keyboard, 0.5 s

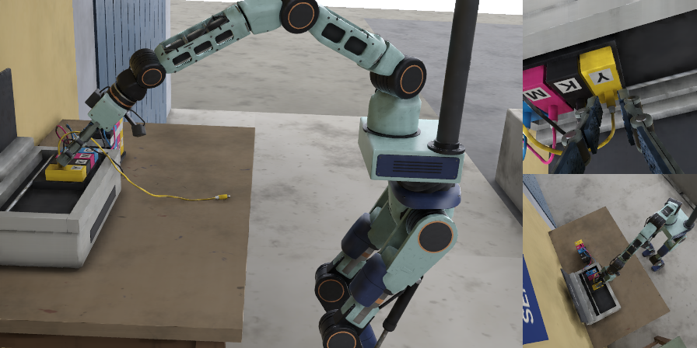R -419 570 1507, -67 75 1, -2 0 -100, 24. Base. Camera 737, 2 37 93, 100 -4 0

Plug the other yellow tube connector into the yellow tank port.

> d57 r53 w2 i1 q1 l4
